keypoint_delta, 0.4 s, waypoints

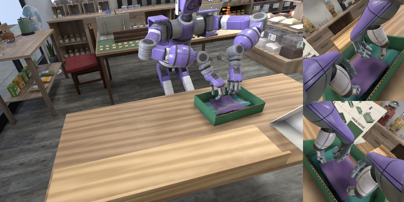R 324 584 873, 5 100 4, 64 0 -77, 23, tips 15 28 124, 21 66 125, 4 66 125, -13 67 122. L 407 585 906, -7 100 0, 4 0 100, 23, tips 15 -27 124, 21 -66 125, 4 -66 125, -13 -66 122. Base. Camera 658, -4 57 82, 100 7 0

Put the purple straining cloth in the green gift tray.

R490465504500502501510498489t500495500i500504500m500504500r500504500 L505465509499502500498498485t500504500i500496500m500495500r500496500 B500500500
